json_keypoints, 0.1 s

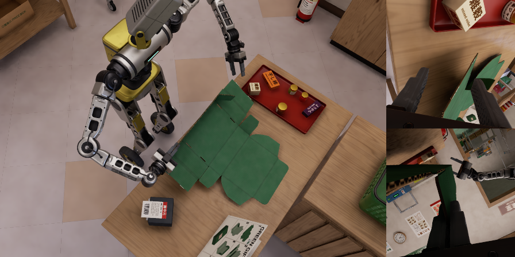R 414 -216 1003, -4 99 -13, -96 0 28, 2. L 403 350 945, 57 -34 -75, 79 -5 62, 58. Base. Camera 787 -715 2448, -23 38 -90, 81 59 5
{"right": {"points": [418.3, -334.4, 1018.8, 424.4, -215.6, 999.8, 403.1, -215.6, 1005.9]}, "left": {"points": [335.0, 389.9, 1034.9, 433.7, 347.5, 968.7, 372.4, 351.8, 920.6]}, "base": [0.0, 0.0, 0.000]}

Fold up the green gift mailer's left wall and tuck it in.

{"right": {"points": [425.7, -334.6, 1021.5, 430.7, -215.8, 1002.6, 411.4, -215.7, 1008.9]}, "left": {"points": [336.1, 370.3, 1028.9, 438.5, 338.5, 962.1, 376.4, 338.8, 913.4]}, "base": [-0.2, 0.0, 0.000]}
